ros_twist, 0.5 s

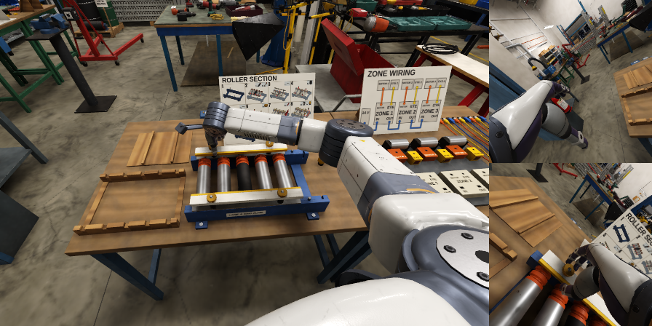R 689 -195 135, 1 0 -100, 98 -20 1, 39, tips 15 20 125, 25 76 125, 2 71 124, -10 40 66, -21 39 59. L 446 396 482, 42 0 -91, -91 0 -42, 96, tips 15 12 123, 21 -106 124, 4 -106 125, -13 -107 122, -28 -104 102. Base. Camera 127 -36 657, 61 -31 -73, -45 -89 0

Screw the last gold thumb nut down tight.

right_twist: {linear: {x: 0.000, y: 0.000, z: 0.000}, angular: {x: 0.00, y: 0.00, z: 0.00}}
right_gripper: {position: 0.015}
right_thumb: {thumb_x: 0.000, thumb_y: 0.000, thumb_z: 0.000}
right_index: {index_x: -0.002, index_y: -0.006, index_z: -0.002}
right_middle: {middle_x: 0.003, middle_y: 0.020, middle_z: 0.011}
right_ring: {ring_x: 0.000, ring_y: 0.000, ring_z: 0.000}
right_little: {little_x: 0.000, little_y: 0.000, little_z: 0.000}
left_twist: {linear: {x: 0.000, y: 0.000, z: 0.000}, angular: {x: 0.00, y: 0.00, z: 0.00}}
left_gripper: {position: 0.096}
left_thumb: {thumb_x: 0.000, thumb_y: 0.000, thumb_z: 0.000}
left_index: {index_x: 0.000, index_y: 0.000, index_z: 0.000}
left_middle: {middle_x: 0.000, middle_y: 0.000, middle_z: 0.000}
left_ring: {ring_x: 0.000, ring_y: 0.000, ring_z: 0.000}
left_little: {little_x: 0.000, little_y: 0.000, little_z: 0.000}
cmd_vel: {linear: {x: 0.000, y: 0.000}, angular: {z: 0.000}}
